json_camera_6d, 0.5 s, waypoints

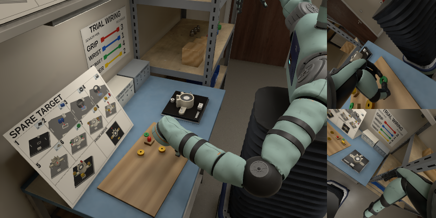R 350 -399 976, 30 85 43, -81 -1 59, 81, tips 13 -10 103, 18 89 104, 3 90 105. L 67 157 909, 0 80 60, -46 54 -71, 8, tips 14 -24 91, 15 -52 92, 5 -37 55. Base. Camera 712, 0 -79 -61
{"right": {"position": [0.350, -0.399, 0.976], "rotation": [-0.506, 0.526, -0.683, -0.808, -0.013, 0.589], "gripper": 0.081, "thumb": [0.013, -0.010, 0.103], "index": [0.018, 0.089, 0.104], "middle": [0.003, 0.090, 0.105]}, "left": {"position": [0.067, 0.157, 0.909], "rotation": [0.890, 0.274, -0.366, -0.457, 0.539, -0.708], "gripper": 0.008, "thumb": [0.014, -0.024, 0.091], "index": [0.015, -0.052, 0.092], "middle": [0.005, -0.037, 0.055]}, "base": [0.000, 0.000, 0.000]}

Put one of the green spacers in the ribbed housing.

{"right": {"position": [0.351, -0.399, 0.976], "rotation": [-0.506, 0.526, -0.684, -0.809, -0.014, 0.588], "gripper": 0.081, "thumb": [0.013, -0.010, 0.103], "index": [0.018, 0.089, 0.104], "middle": [0.003, 0.089, 0.105]}, "left": {"position": [0.068, 0.089, 0.928], "rotation": [0.992, 0.073, -0.104, -0.127, 0.602, -0.788], "gripper": 0.000, "thumb": [0.014, -0.026, 0.089], "index": [0.015, -0.048, 0.090], "middle": [0.005, -0.037, 0.055]}, "base": [0.000, 0.000, 0.000]}
